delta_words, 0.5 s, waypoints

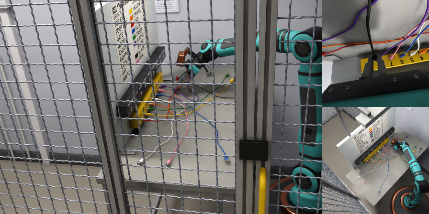R 22 817 1833, -73 69 4, -7 -1 -100, 13. Camera 901, -4 47 88, 100 9 0

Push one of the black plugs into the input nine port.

R left 53 down 14 away 37 tipaway 1 cw 9 close 13
